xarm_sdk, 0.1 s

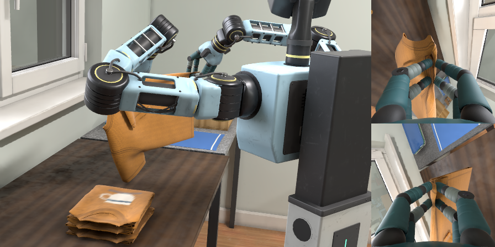R 556 -58 330, 65 18 -74, -71 -20 -68, 0, tips 19 -7 131, 19 9 131, -19 9 131, -19 -8 131. L 460 287 332, 65 18 -74, 71 20 67, 1, tips 17 9 131, 19 -8 130, -19 -10 128, -19 7 128. Base. Camera -834 1040 602, 77 -59 -25, -60 -80 6
right.set_servo_cartesian([556.4, -58.1, 330.5, -137.5, 0.0, -74.3])
right.set_gripper_position(0)
right.move_thumb(19.3, -6.9, 131.1)
right.move_index(18.6, 9.3, 130.9)
right.move_middle(-18.6, 9.1, 131.4)
right.move_ring(-18.6, -7.5, 131.5)
left.set_servo_cartesian([460.4, 287.0, 332.0, 137.7, 0.1, 105.6])
left.set_gripper_position(8)
left.move_thumb(17.4, 9.0, 130.8)
left.move_index(18.6, -8.2, 129.9)
left.move_middle(-18.6, -10.2, 127.8)
left.move_ring(-18.6, 7.0, 128.4)
base.move(0.0, 0.0, 0.0)

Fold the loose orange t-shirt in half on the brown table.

right.set_servo_cartesian([577.7, -52.2, 312.7, -137.5, 0.0, -74.3])
right.move_thumb(18.4, 15.9, 117.2)
right.move_index(18.6, -24.0, 109.4)
right.move_middle(-18.6, -25.2, 108.4)
right.move_ring(-18.6, 26.4, 108.4)
left.set_servo_cartesian([480.8, 293.0, 313.7, 137.7, 0.2, 105.6])
left.set_gripper_position(0)
left.move_thumb(18.6, -14.0, 117.9)
left.move_index(18.6, 23.1, 109.0)
left.move_middle(-18.6, 13.0, 114.6)
left.move_ring(-18.6, -17.3, 112.4)
